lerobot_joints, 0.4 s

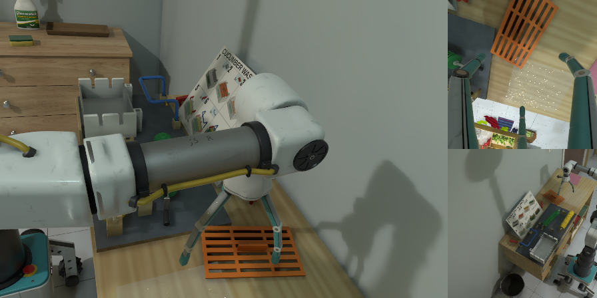R joints 58 74 -52 78 -96 94 -74, 501 -516 141, 0 7 -100, -28 -96 -7, 175, tips 0 -96 200, 83 48 200, -83 48 200. Torso joints 394. Base. Camera 245 -869 635, 42 71 -57, 90 -41 16
{"j1.pos": 58.2, "j2.pos": 74.5, "j3.pos": -52.0, "j4.pos": 77.8, "j5.pos": -95.6, "j6.pos": 94.0, "j7.pos": -73.6, "grip.pos": 100, "thumb_x.pos": 0.0, "thumb_y.pos": -96.2, "thumb_z.pos": 199.6, "index_x.pos": 83.3, "index_y.pos": 48.0, "index_z.pos": 199.6, "middle_x.pos": -83.3, "middle_y.pos": 48.0, "middle_z.pos": 199.6, "t1.pos": 393.7, "forward.pos": 0.0, "left.pos": 0.0, "turn_left.pos": 0.0}

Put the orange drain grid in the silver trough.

{"j1.pos": 56.6, "j2.pos": 74.4, "j3.pos": -48.0, "j4.pos": 78.5, "j5.pos": -96.4, "j6.pos": 95.7, "j7.pos": -73.4, "grip.pos": 100, "thumb_x.pos": 0.0, "thumb_y.pos": -96.2, "thumb_z.pos": 199.6, "index_x.pos": 83.2, "index_y.pos": 47.9, "index_z.pos": 199.6, "middle_x.pos": -83.2, "middle_y.pos": 47.9, "middle_z.pos": 199.6, "t1.pos": 370.3, "forward.pos": 0.0, "left.pos": 0.0, "turn_left.pos": 0.0}
